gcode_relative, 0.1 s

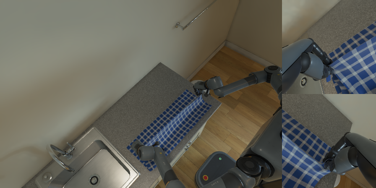R 550 -141 1020, -12 0 -99, 99 1 -12, 0, tips 14 40 123, 24 49 125, 6 51 126, -13 48 121. L 574 427 1017, -10 -1 -99, -99 1 10, 0, tips 15 -42 123, 24 -50 125, 6 -50 126, -13 -47 121. Camera 250 567 2276, 42 -30 -86, -71 -70 -11

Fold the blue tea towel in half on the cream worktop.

T1 G91 G1 X12.2 Y-0.6 Z-11.5 A-0.1 B1.5 C0.0 S0.0
T2 G91 G1 X11.3 Y-0.7 Z-10.9 A-0.1 B1.0 C0.0 S0.0
